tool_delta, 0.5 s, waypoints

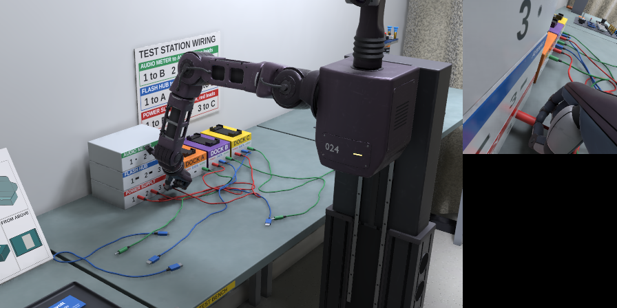R -180 775 1654, -35 92 18, 66 11 75, 0, tips 14 31 90, 16 44 92, 6 38 52, -8 36 47, -19 35 43. Base. Camera 1642, 0 37 93, 100 -1 0

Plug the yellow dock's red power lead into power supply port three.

R497501499500500500500t502508496i502491495m500500500r500500501l500500500 B500500500
